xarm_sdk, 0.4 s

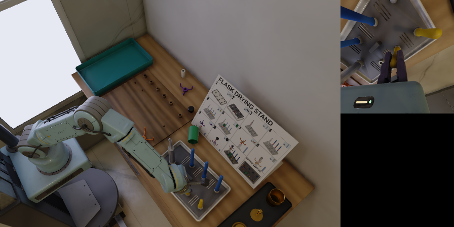R 451 -511 96, 32 -14 -94, -42 -91 0, 11. Base. Camera 246 -743 1145, 29 45 -84, 80 -60 -5
arm.set_servo_cartesian([450.5, -510.6, 96.1, -179.7, -20.7, -24.8])
arm.set_gripper_position(133)
base.move(0.0, 0.0, 0.0)

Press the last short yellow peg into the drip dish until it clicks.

arm.set_servo_cartesian([450.2, -510.6, 97.0, -179.7, -20.6, -24.8])
arm.set_gripper_position(289)
